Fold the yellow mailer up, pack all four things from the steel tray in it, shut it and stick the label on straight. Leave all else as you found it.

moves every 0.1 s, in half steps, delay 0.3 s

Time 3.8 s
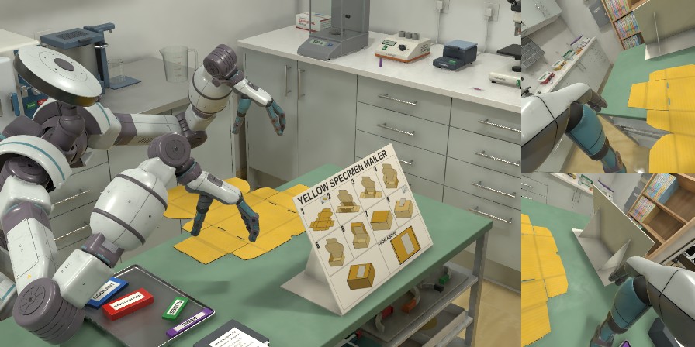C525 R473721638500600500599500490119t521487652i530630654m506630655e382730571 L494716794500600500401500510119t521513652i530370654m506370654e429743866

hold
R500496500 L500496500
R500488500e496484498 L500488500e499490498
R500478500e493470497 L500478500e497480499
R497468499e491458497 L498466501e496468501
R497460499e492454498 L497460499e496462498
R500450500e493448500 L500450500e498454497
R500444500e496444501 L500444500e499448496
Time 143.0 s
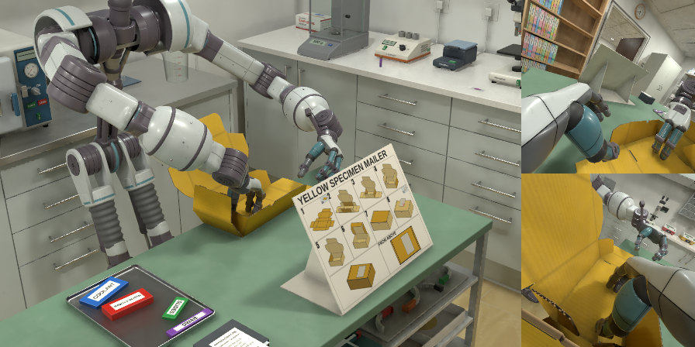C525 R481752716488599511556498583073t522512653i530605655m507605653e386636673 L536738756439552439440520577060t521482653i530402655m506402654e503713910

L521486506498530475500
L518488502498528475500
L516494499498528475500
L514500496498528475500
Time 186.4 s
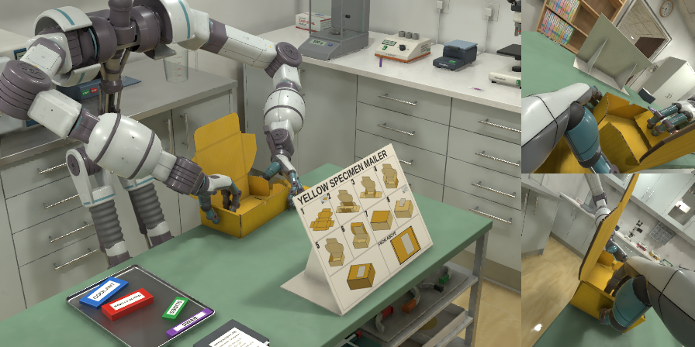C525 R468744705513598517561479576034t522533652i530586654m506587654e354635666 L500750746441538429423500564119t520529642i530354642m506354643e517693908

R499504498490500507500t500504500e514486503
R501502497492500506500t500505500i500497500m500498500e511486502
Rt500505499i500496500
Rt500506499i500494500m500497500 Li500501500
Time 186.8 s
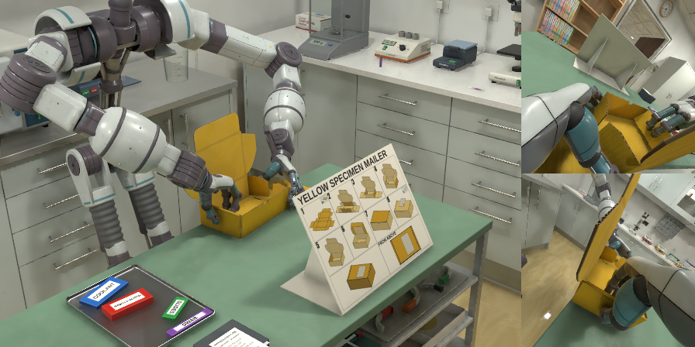C525 R467745705508599510562487578030t522535652i530584654m506586654e358632666 L500750746441538429423500564119t520530642i530353642m506354643e517693908

Rt500507498i500494499m500496499
Rt500508498i500493498
Rt501510498i500493498m500497499
Rm500497500
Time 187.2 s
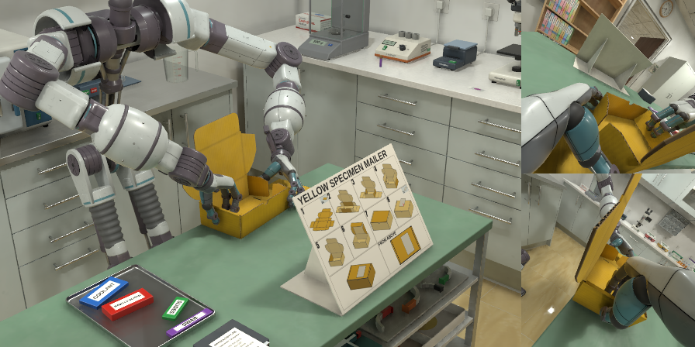C525 R467746704507599508562490578024t522538652i530582654m506583654e359631666 L500750746441538429423500564119t520530642i530354642m506354643e517693908

Rt501510498i500493499m500497500
Rt501510497i500492498m500496499
Rt501511497i500491498m500496499 Lt501499500
Rt501511497m500496499
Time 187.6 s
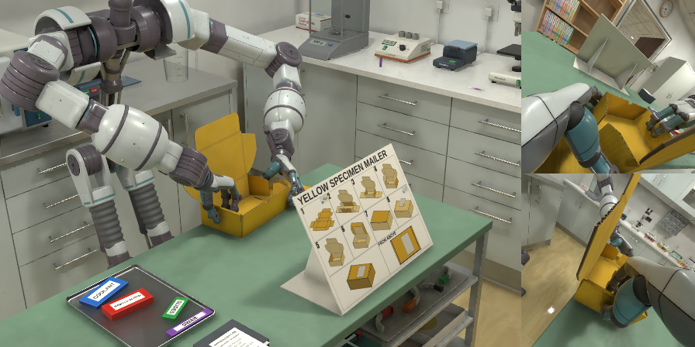C525 R467746704507599508562490578018t522542652i530579654m506580653e359631667 L500750746441538429423500564119t520530642i530354642m506354643e517693908

Rt501512496i499491497m500496499
R498500501497500502500t501514496i499490497m500495499
R497500499495500503500t501515496i500489497e506496501
R499500498494498506500t502516495m500495498e506498501
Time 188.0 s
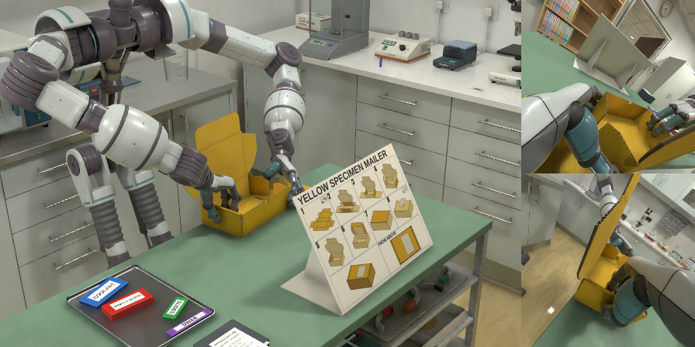C525 R467746704507599508562490578015t522542652i530577654m506578653e359631667 L500750746441538429423500564119t520529642i530354642m506354643e517693908

R498504497494498506500t502518494i500488496m500494498e506500501
R499502496492500506500t502519494i499486496m500493498e511492502
R498504497492500506500t502520493e508492502
R497504499493500504500e508494502 Lt501501500
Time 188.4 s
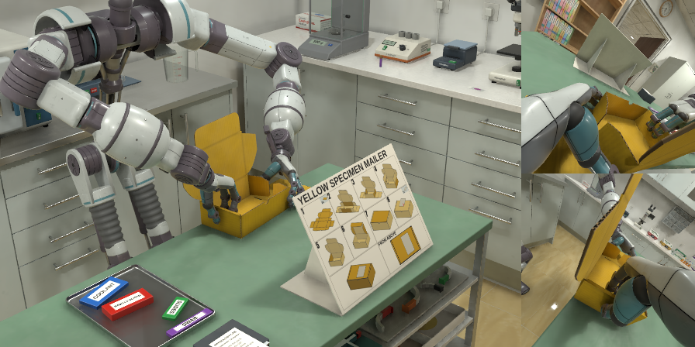C525 R467746704503600504562494579015t522543652i530577654m506578653e360630667 L500750746441538429423500564119t520529642i530354642m506354643e517693908

R499504498495500503500t502522492i500485495e506498501
Rt503523492m501493498 Li500501501
Rt503524491i500485495m501493497 Lt499500500i500501500
hold
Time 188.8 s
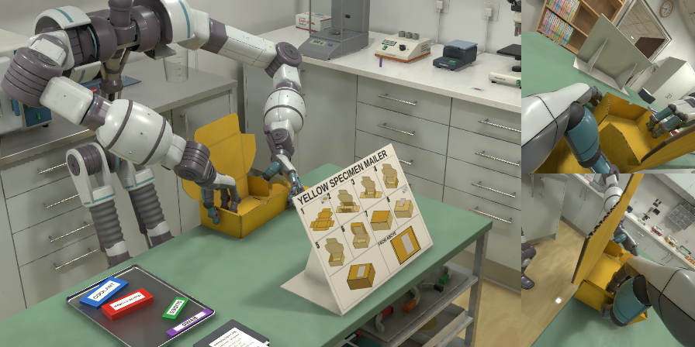C525 R467746704501600500562499579014t522542652i529576654m505577653e361629667 L500750746441538429423500564119t521529642i530354642m506354643e517693908

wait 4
R499504498500498500500
R498502497503498498500 Li500500501
R498502497505498497500
R498500497
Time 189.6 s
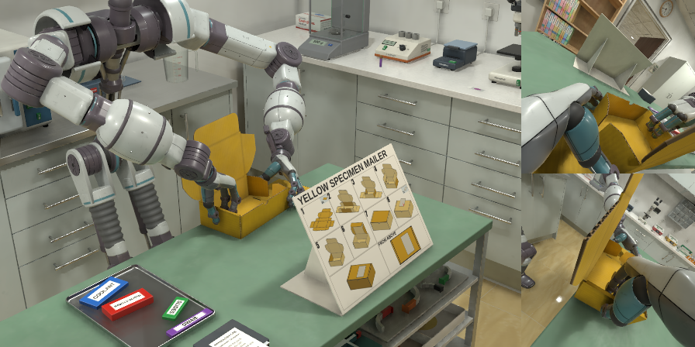C525 R467746703501600500562500579014t522542652i530576654m506577653e361630667 L500750746441538429423500564119t520530642i530354642m506354643e517693908

R501500497502500499500
Li500500499
Lt501501499m500499500
Li500499500
